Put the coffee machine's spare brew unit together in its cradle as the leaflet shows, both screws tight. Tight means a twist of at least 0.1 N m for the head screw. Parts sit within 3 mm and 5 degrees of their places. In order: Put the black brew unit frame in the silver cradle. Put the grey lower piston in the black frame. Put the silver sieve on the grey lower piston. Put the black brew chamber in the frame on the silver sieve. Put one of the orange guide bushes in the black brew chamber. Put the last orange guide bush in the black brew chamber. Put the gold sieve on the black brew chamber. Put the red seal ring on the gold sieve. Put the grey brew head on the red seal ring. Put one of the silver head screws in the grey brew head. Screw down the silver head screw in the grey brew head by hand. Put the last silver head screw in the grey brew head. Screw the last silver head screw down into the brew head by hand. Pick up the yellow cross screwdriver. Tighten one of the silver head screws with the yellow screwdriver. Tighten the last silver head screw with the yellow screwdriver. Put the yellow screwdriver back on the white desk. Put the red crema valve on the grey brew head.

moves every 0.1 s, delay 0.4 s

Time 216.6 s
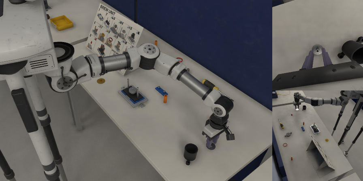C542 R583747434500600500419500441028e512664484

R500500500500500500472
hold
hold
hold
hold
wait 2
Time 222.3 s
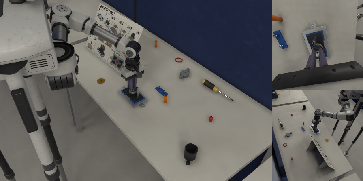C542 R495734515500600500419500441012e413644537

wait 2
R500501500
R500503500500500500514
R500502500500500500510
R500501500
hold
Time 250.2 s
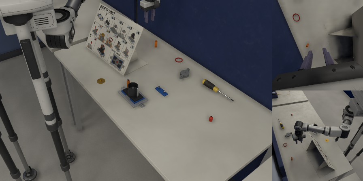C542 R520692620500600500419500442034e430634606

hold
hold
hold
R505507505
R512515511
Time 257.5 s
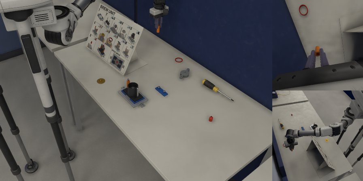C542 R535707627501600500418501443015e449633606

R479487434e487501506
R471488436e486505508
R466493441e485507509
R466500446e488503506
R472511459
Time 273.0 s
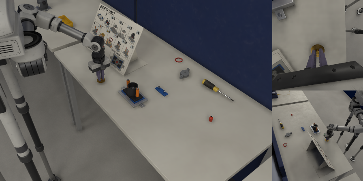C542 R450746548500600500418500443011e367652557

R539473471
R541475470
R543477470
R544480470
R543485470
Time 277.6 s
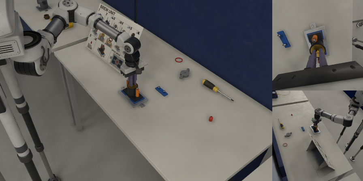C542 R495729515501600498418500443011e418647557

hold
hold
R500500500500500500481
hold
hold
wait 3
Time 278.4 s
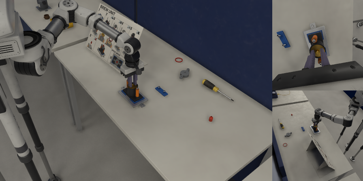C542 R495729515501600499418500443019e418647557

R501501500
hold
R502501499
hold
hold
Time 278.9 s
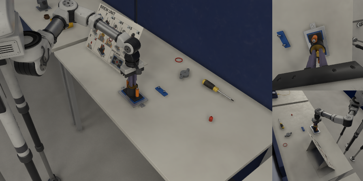C542 R495729515501600499418500443011e418647557

R501501500
R500501500500500500514
R500501500500500500508
R500500500
hold
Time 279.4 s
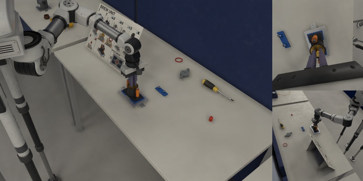C542 R496729515501600499418500443011e419647557

hold
hold
hold
hold
hold
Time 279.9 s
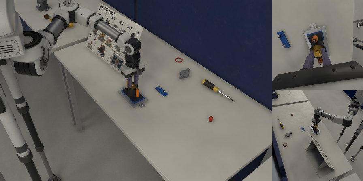C542 R496730515501600499418500443019e419647557

R500494500
R500488501
R500483506500502500500
R500483514500504500540
R501485526501508500540
R502488536501511501540
R502491546502516501540
R502492553502518501540
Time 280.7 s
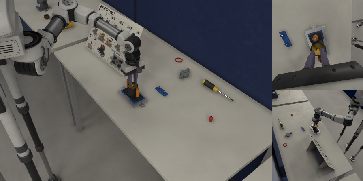C542 R496726516501600499418500443019e418645557

R501495551502517501531
R501498544501513501500
R501500531501509500500
R501500520501505500500
R500499509
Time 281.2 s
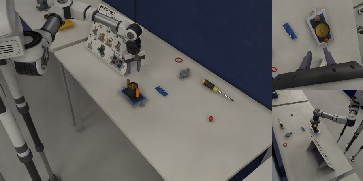C542 R497720535500600501407500463047e412643558

hold
hold
hold
hold
hold
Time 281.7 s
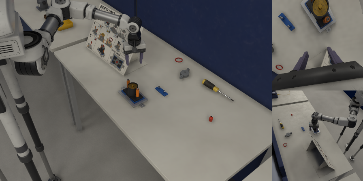C542 R497719549499600502403500476064e409645559

B503499500
B510494500
B521488500
B533481500
B543475499
B551470499
B556466499
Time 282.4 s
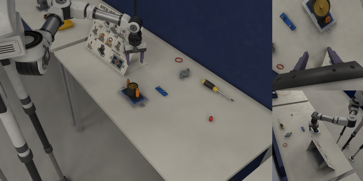C542 R499719549500600502403500476064e411645559

B560465500
B560465500
B558466500
B554468500
B547472500
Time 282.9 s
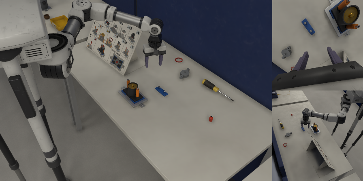C542 R527719543499600502403500476064e435645554

B539477499
B528484499
B517490500
hold
hold
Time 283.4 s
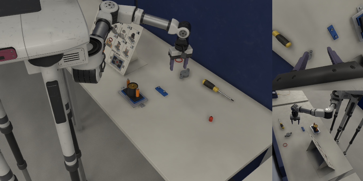C542 R558719536499600502403500476064e467645547

hold
hold
R501501500
hold
hold
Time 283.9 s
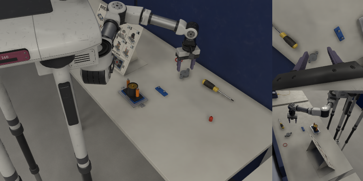C542 R564719535499600502403500476064e477645545

R500502512500503500500
R501505526501506500500
R502508544501510500500
R503509553502514500500
R503510560502517500500
R503510560503520500500
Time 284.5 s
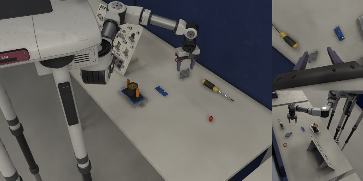C542 R565719536499600502403500478064e476645545

R503511560503521500500
R503512559503521500500
R503513559503520500500
R503514558503518499500
R502515551502516499500
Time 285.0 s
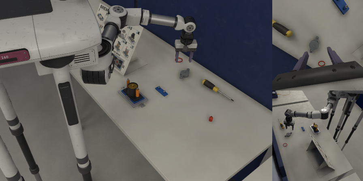C542 R566724562500600505400500502064e477651546

R501515543502512499500
R501515530502508499500
R502515518501505500500
R502513508501503500500
R501510503
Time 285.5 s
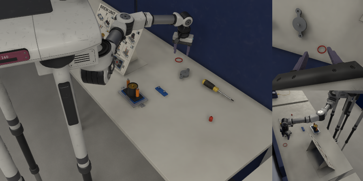C542 R567730590503600508406500534064e486659545

R501507501
R501504500
hold
hold
hold
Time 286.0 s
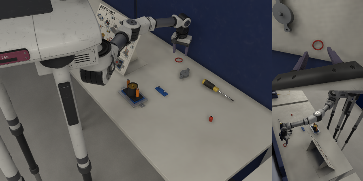C542 R568737599504600509409500542064e492665543

R499508501
R499516501
R499520501
R499517501
R499513501
R499510500
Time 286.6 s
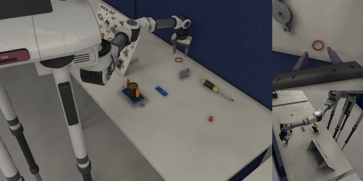C542 R568739599504599509409500542064e492666542

R500508499
R500506500
R500504500
R500502500
hold
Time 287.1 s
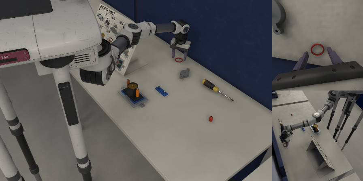C542 R567747600504599509409500542064e494670542

hold
R500500500500500500460
R500500500500500500460
R500500500500500500460
R500500500500500500460
R500500500500500500460
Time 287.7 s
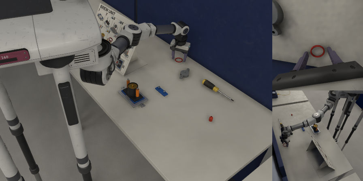C542 R567749600504599509409500542064e494671542

R500500500500500500490
R500500500500500500490
R500500500500500500490
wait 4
R500494500
R500487499
R499478498500499500500
R498473496500498500500
R494467490499496500500
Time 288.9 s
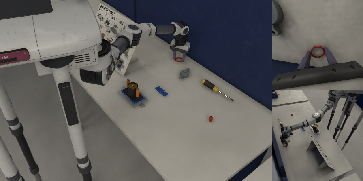C542 R567749600504599509409500542046e494671542

R490463481499493500500
R481465466500487500500
R474472452500483500500
R468485443499479500500
R467496441499477500500
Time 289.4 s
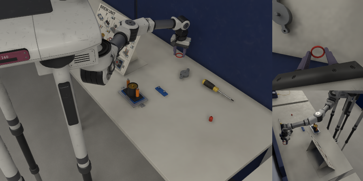C542 R567738598504599509408500540046e489665544

R466504440499476501500
R466507439499477501500
R467509441498479500500
R470511446499481500500
R475510455499485500500
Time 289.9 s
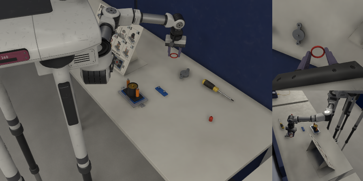C542 R554727575502599511401500511046e466651548

R481507463499489500500
R486504474499493500500
R491503483
R495502492
hold
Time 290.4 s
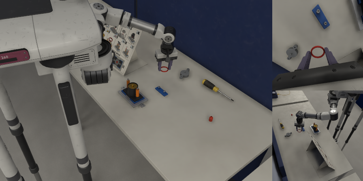C542 R538731548498599511403500477046e453646547

R500500500500499500500
hold
hold
hold
B495501500
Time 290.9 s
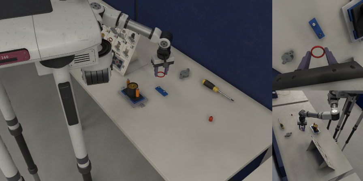C542 R534732541497600510404500471046e450645546

B484505500
B468509500
B456513500
B452514500
B458512500
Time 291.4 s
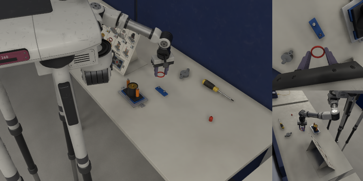C542 R533732541497599510405500470046e450645546

B472508500
hold
hold
hold
hold
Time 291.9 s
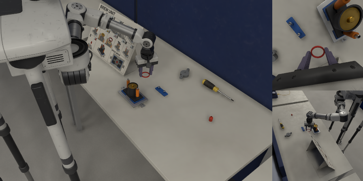C542 R511732540497600510405500470046e430645545

hold
hold
hold
hold
R500500500
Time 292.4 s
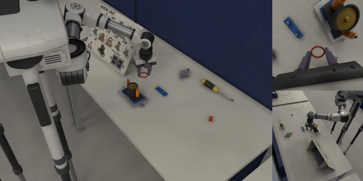C542 R511732540497599510404500470046e427645545

hold
R500500499
R496496493500498500500
R491492484500496500500
R485487473500491500500
R481484464500486500500
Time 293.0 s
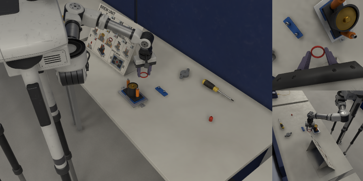C542 R511732540497599510405500470046e427645545

R478483461500484500500
R478486462499485500500
R481492468499488500500
R486498474499492501500
R491503483500495501500
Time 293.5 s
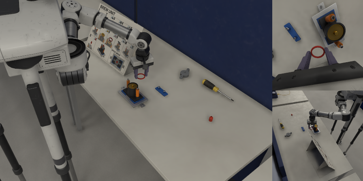C542 R505727530496599510409501459046e423641544

R495507490500497500500
R498508496
R499507499
R500505500
R500504500
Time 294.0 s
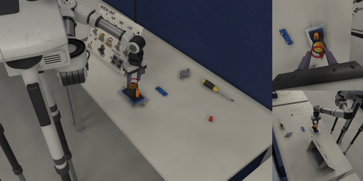C542 R497724515494599508418500443046e420637542

hold
R500501500
hold
hold
R500501501
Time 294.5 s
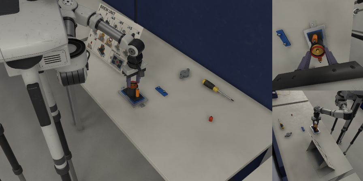C542 R496727514495600508418500442046e421639543

R500502501
R500503501
hold
hold
hold
R500501501
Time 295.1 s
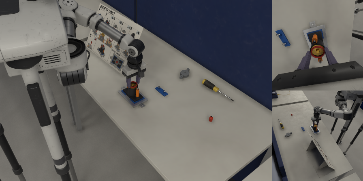C542 R496728515495600508418500442046e421639543

hold
R500500500
hold
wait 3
R500502500
R500503500
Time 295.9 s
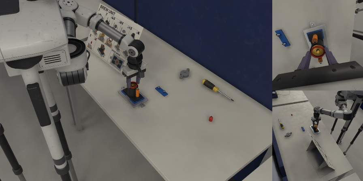C542 R496728515495600508418500442046e421639543

R500503500
R500503500
hold
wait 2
R500500500500500500514
R500500500500500500510
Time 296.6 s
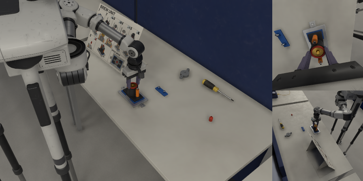C542 R496730515495600508418500442046e421640543

hold
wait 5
R500494499
R501488500
R505485503500497500500
R511486507500493500514
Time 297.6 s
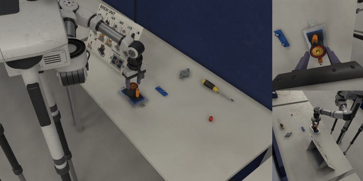C542 R496730515495600508418500442056e421640543

R520490513499488500500
R528493518499483500500
R537497525499476499500
R544500530499469498500
R548503532499465498500
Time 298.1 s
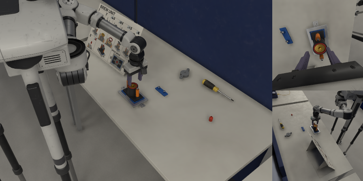C542 R499724516494600508422500438059e422637543

R548505531499463498500
R548506530500462498500
R547506529500462498500
R547505528501462497500
R547505528501462497500
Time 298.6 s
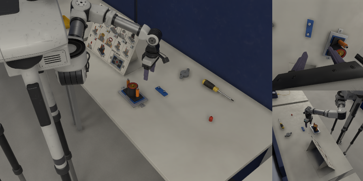C542 R519723530493600502460500408070e436640545

R547506528501462497500
R547507529501462498500
R547509532502463498500
R547510533502465498500
R542512530502471498500
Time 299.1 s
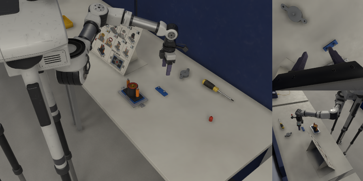C542 R543726544496600498525499403070e455646544

R536514526502477499500
R525515519502485499500
R516514511502491499500
R507512506
R503509502
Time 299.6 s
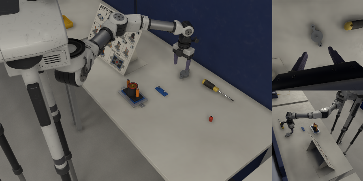C542 R565731558499600499574500432070e477654538

R501507502
R501505500
hold
hold
hold
